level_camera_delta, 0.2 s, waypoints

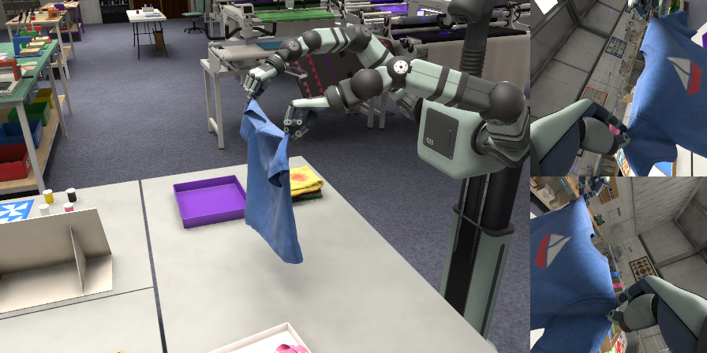R -52 371 1276, -47 87 -16, -49 -41 -77, 0, tips 13 32 103, 14 44 104, 6 38 53, -8 36 47. L 48 369 977, -48 86 -16, 85 41 -32, 0, tips 14 -32 103, 14 -45 104, 6 -37 53, -8 -36 47. Base. Camera 893, -1 44 90, 100 3 0

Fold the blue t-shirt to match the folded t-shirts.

R500500501500500500500t501511496i501490496m500500500 L500500501500500500500t500489496i502511495m500500500r500500500 B502518479
